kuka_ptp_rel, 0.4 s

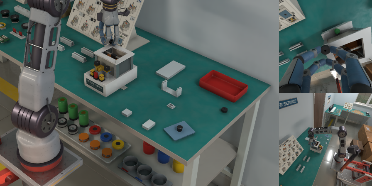R joints -10 14 95 2 75 123, 799 96 154, -7 3 -100, -40 -92 0, 18, tips 19 -17 147, 18 17 147, -18 6 143, -18 -5 143. Torso joints 155. Base. Camera -389 -1053 1100, 62 51 -59, 64 -76 2

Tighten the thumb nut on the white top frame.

PTP_REL {A1 0.04, A2 -0.05, A3 0.21, A4 0.93, A5 -0.89, A6 16.28}
GRIP(3.1)
